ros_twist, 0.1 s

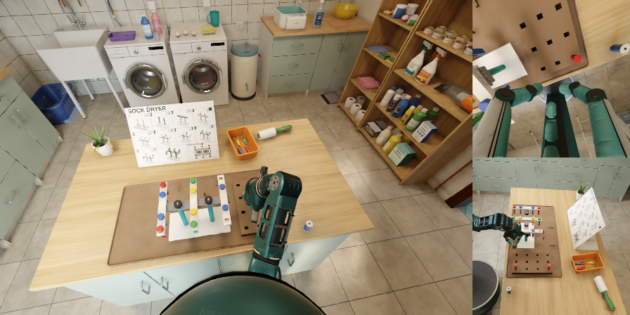R 462 -36 1050, 0 1 -100, -63 -78 -1, 33, tips 0 -25 153, 21 12 152, -21 12 152. Base. Head 5 49. Camera 107 6 1735, 66 5 -75, 8 -100 0

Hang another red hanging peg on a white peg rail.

twist: {linear: {x: 0.066, y: -0.186, z: -0.170}, angular: {x: 0.01, y: -0.02, z: -0.36}}
gripper: {position: 0.032}
thumb: {thumb_x: 0.000, thumb_y: 0.000, thumb_z: 0.000}
index: {index_x: 0.000, index_y: 0.000, index_z: 0.000}
middle: {middle_x: 0.000, middle_y: 0.000, middle_z: 0.000}
cmd_vel: {linear: {x: 0.000, y: 0.000}, angular: {z: 0.00}}
head: {pan: 0.00, tilt: 0.00}
